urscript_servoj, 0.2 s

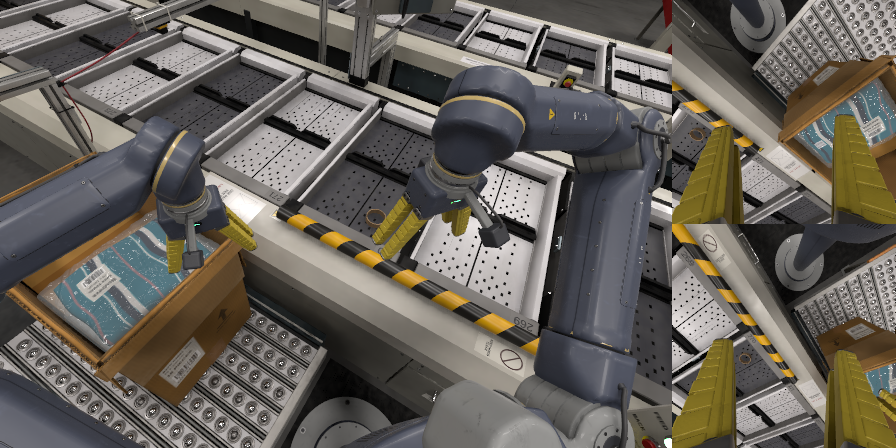R joints 123 30 -72 117 -95 131 -136, 351 -101 581, 0 0 -100, -10 99 0, 110. L joints 122 49 -93 114 -106 125 -150, 464 251 487, 0 0 -100, -11 99 0, 110. Camera 124 141 1004, 55 -22 -81, -28 -96 7
servoj([2.1552, 0.5173, -1.2640, 2.0348, -1.6565, 2.2860, -2.3794]) # right
rq_move(0) # right
servoj([2.1207, 0.8537, -1.6171, 1.9983, -1.8485, 2.1796, -2.6186]) # left
rq_move(0) # left

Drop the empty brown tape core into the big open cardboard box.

sync()
